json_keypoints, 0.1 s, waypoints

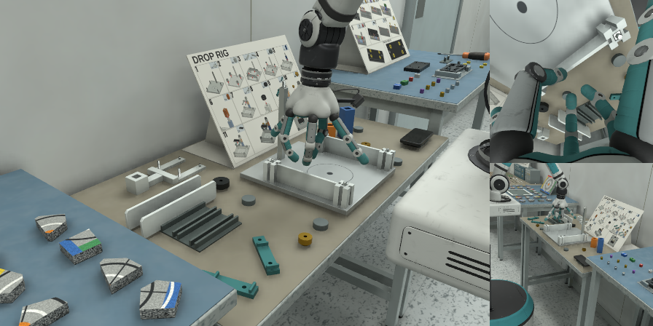R 446 -90 104, 1 9 -100, 5 99 9, 31, tips 0 -24 147, 112 -37 130, 14 19 147, -14 19 147, -113 -36 129. Base. Camera 36 642 471, 56 -71 -42, -79 -62 0
{"arm": {"points": [444.8, -100.7, 223.4, 444.8, -114.9, 101.5, 447.5, -64.1, 106.3], "thumb": [0.0, -23.6, 146.8], "index": [111.7, -36.6, 130.2], "middle": [13.5, 18.8, 146.6], "ring": [-14.0, 19.2, 146.7], "little": [-112.7, -36.2, 129.2]}, "base": [0.0, 0.0, 0.000]}

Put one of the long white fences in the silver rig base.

{"arm": {"points": [449.5, -82.4, 230.9, 446.6, -98.2, 109.4, 455.3, -48.8, 113.1], "thumb": [0.0, -23.7, 146.8], "index": [113.0, -37.1, 128.9], "middle": [12.9, 18.2, 146.3], "ring": [-14.2, 19.2, 146.6], "little": [-112.2, -36.3, 129.9]}, "base": [-0.2, -0.2, 0.000]}
